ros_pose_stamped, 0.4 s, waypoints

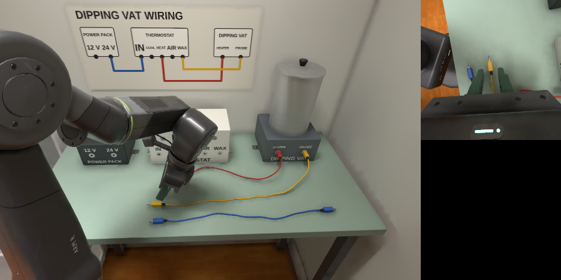R 400 45 63, -18 39 -90, 91 41 0, 28. Camera 43 -270 593, 71 35 -61, 45 -89 2
pose: {position: {x: 0.3996, y: 0.0451, z: 0.0632}, orientation: {x: -0.530, y: -0.819, z: -0.117, w: 0.184}}
gripper: {position: 0.0279}

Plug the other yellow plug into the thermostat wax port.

pose: {position: {x: 0.3923, y: 0.0555, z: 0.0563}, orientation: {x: -0.519, y: -0.826, z: -0.115, w: 0.186}}
